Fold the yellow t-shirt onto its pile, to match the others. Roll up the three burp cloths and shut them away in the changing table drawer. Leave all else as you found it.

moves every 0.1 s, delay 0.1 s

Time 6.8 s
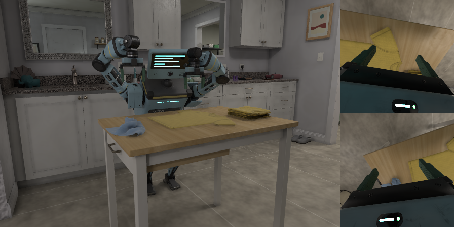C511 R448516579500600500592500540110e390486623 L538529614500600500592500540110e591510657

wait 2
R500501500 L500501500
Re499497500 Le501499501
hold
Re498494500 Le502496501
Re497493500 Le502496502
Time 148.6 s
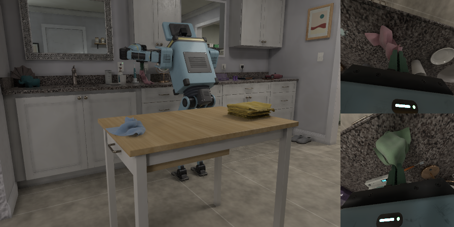C511 R545483930492599515408498462003e619454902 L424495851492599514412500452003e397461776

R497480490504496502500 L511472506505500502500
R498481491504497502500 L509473505505500502500e504485506
R498481491505498502500e503490496 L508473505504500502500
R499481490505499502500 L507474504504500502500
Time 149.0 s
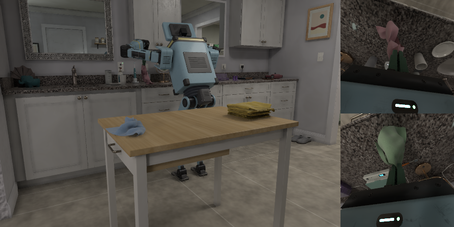C511 R544475926488597521410498457003e620451900 L429483854489597521412500452003e398455779

R499480490505499502500 L507473503505500503500
R499482490505499502500 L507475503504500503500
R499480490505499502500 L507474503505500502500
R499480491504499502500 L507474503505500502500
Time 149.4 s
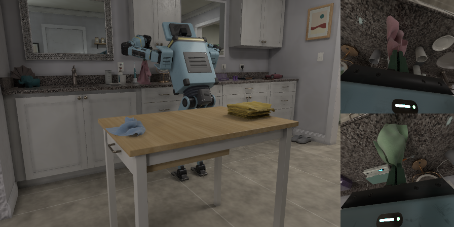C511 R543466921485595528410499456003e621447899 L432472855485595528412500452003e400450781

R499481491504498502500 L506474502505500503500
R499482491505498502500 L506475502504500503500
R499483491505499502500 L505476502504500502500
R499484492504499502500 L505479503504500502500
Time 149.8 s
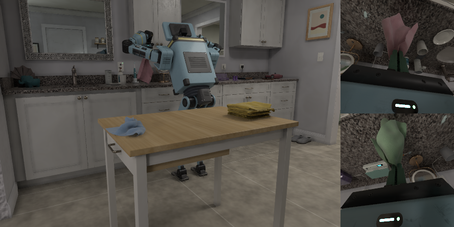C511 R543458917481592535411499454003e622444898 L434460856481592534412500452003e402445784

R499485493504499501500 L504481502504500502500
R499486493504499501500e501491496 L504482502504500502500
R499488494503499501500 L503484501504500502500
R499491495502499501500 L502487501503500502500
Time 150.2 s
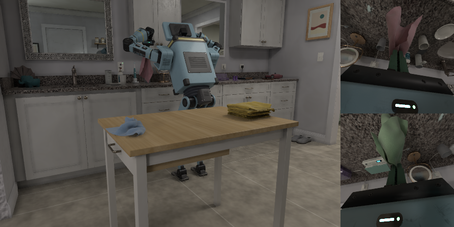C511 R543452914479589539412500453003e622440896 L436453857479589539412500452003e403441785

R499493497502499501500 L502490501502500501500
R500496498502500501500 L501494501
hold
hold
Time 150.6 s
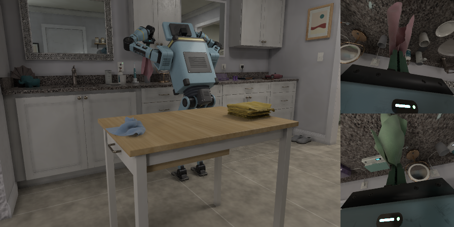C511 R543450913478588542412500452003e622440896 L437450857478588541412500452003e404440785

hold
B499500502
B498502509
B495505522
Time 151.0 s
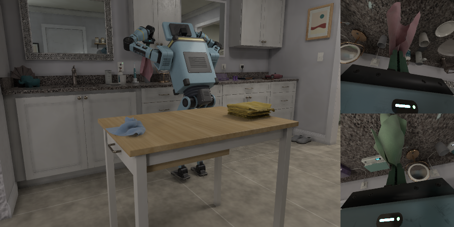C511 R541450913477588541413500451003e621440896 L436450856477588541413500451003e404440783

L499500499501500500500 B492507536
B489509548
B487512558
B485513566
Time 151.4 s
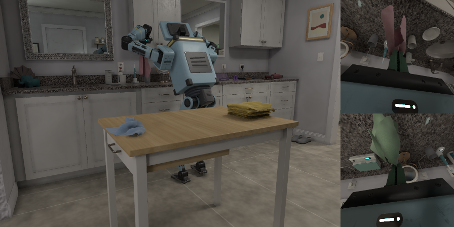C511 R522450906472588538420500440003e603440900 L425450835472588538420500440003e404440758

L500500499 B484514571
B483514573
B483514574
B484514571
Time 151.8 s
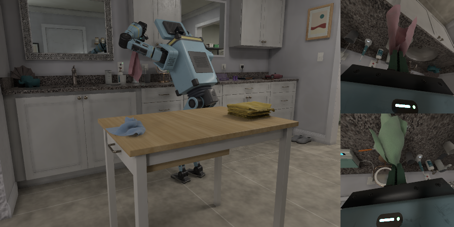C511 R493450888464588530435500424003e573440901 L415450798464588531436500424003e411440719

B486513564
R500500501 B487511556
B489509547
B492507535
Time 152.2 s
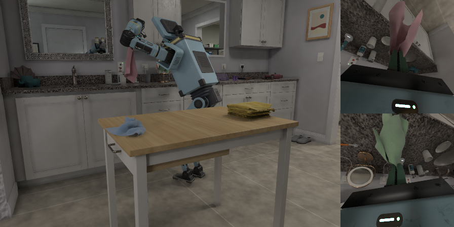C511 R474450871460588524450500414003e551440897 L412450768459588524450501413003e422440689

L501500501499500500500 B496504521
B499501508
B502500505
B504501510
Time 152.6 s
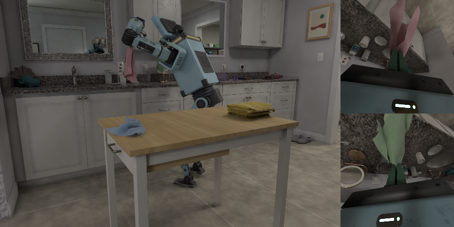C511 R470450867458588522453500412003e545440896 L413450761458588522453500412003e425440683

B507503517
B510504525
L498500499 B512504532
B514505538
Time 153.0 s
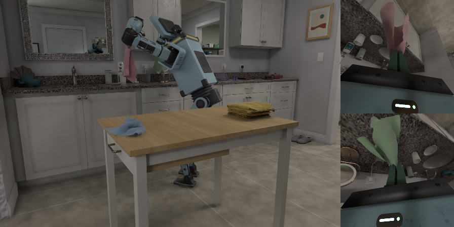C511 R458450862457588519460500408003e531440897 L408450752457588519460500408003e427440676

B517506544
B519507550
B521508555
B523508560
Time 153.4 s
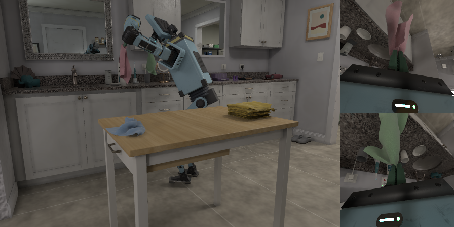C511 R434450849455588512474500403003e501440895 L402450734455588512474500403003e432440660

B525509564
B526510568
B528511573
B530511577
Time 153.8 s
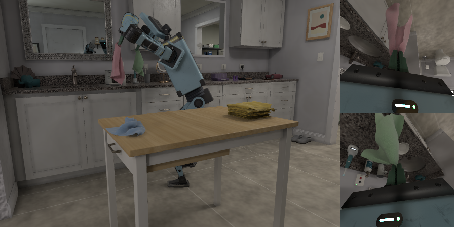C511 R406450826453588503494500400003e461440884 L398450706453588502495500400003e442440641

B530511579
B531512582
B531512582
B532512584
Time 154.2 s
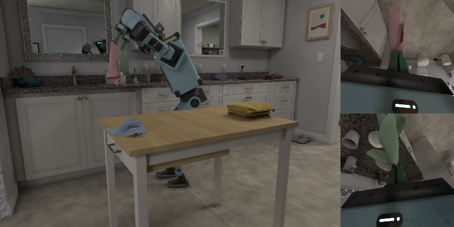C511 R378450792454588491519500402003e418440862 L400450674454588491519500402003e459440621

B532513584
B532513583
B531512582
B530511581
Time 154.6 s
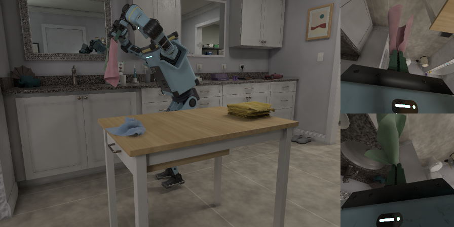C511 R360450750458588480543500410003e381440828 L411450641458588479544500410003e481440605

B530511578
B529511575
B528511573
B526510569
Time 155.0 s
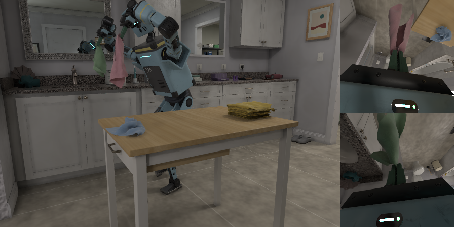C511 R353450709464588471563500422003e355440790 L427450615464588470563500423003e505440597

B525509565
B523508560
B521507554
B519507549
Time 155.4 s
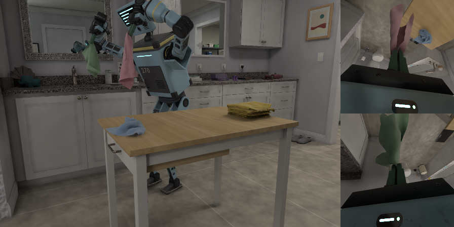C511 R354450676470588464576500435003e341440756 L445450598470588464576500436003e524440594

B517506543
B514505537
B512504531
B509503524
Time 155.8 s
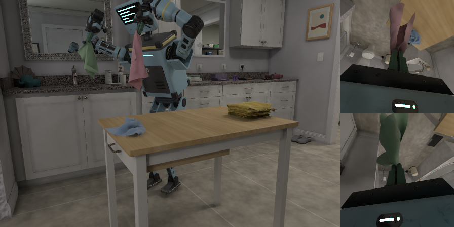C511 R358450655474588461583500445003e336440733 L458450588474588461584500445003e537440593

B506502517
B504501509
B502500504
B502498506
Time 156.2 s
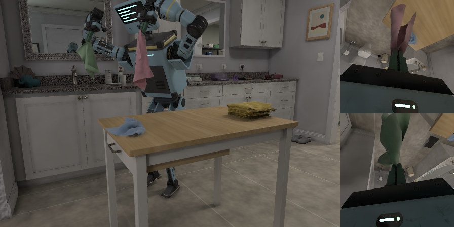C511 R360450649475588460585500448003e335440727 L462450586476588460585500448003e540440594

B505496514
B508493524
B512491534
B515489543
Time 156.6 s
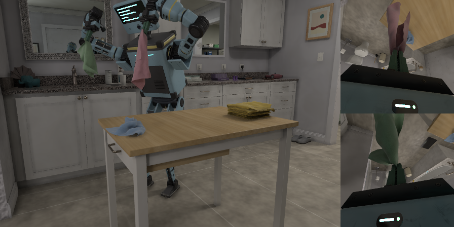C511 R361450641478588458589500454003e331440716 L467450584478588458589500454003e544440597

B518487549
B520485556
B522483563
B524482569
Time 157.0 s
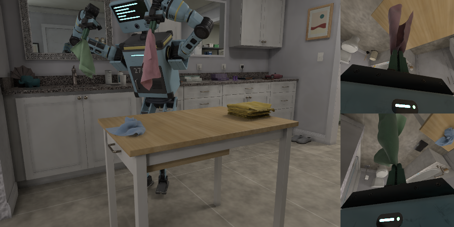C511 R365450618485588455595500469003e323440687 L479450581486588455595500470003e553440607

B526481573
B528481576
B529480579
B529480579
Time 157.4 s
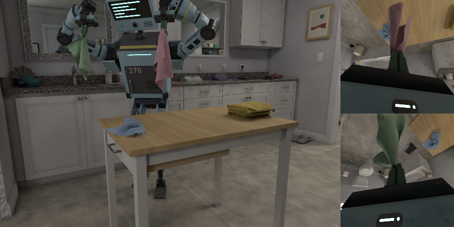C511 R377450590496588453600500492003e320440647 L496450579497588453600500492003e563440621

B529479580
B528480579
B527480577
B526481574
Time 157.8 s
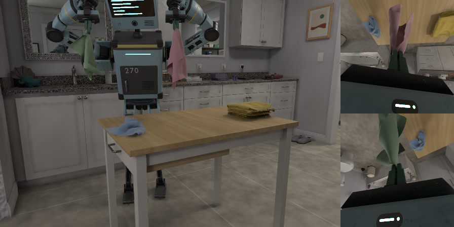C511 R399450560509588454598500519003e327440605 L517450582509588454598500519003e569440639

B525482571
B524483566
B521484560
B518486553
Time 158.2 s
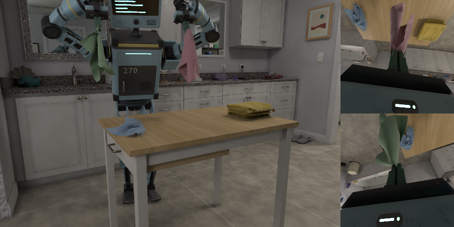C511 R417450545517588456593500536003e340440572 L529450587517588456593500536003e571440655

B516488546
B513490537
B510492528
B507495519
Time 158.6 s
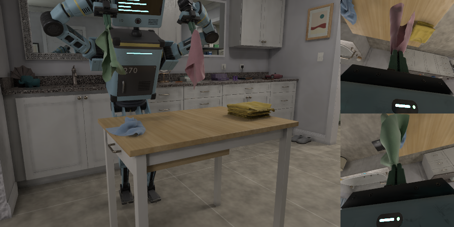C511 R430450537522588459588500547003e351440555 L537450592522588459588500547003e570440664

B504497510
hold
hold
hold
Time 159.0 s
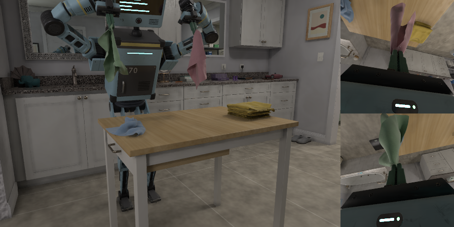C511 R432450536523588459588500548003e353440552 L538450593523588459587500549003e570440665

hold
hold
hold
hold
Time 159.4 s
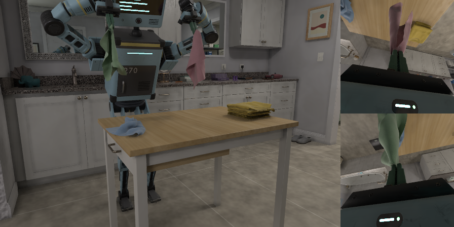C511 R432450536523588459588500548003e353440552 L538450593523588459587500549003e570440665

hold
hold
hold
hold
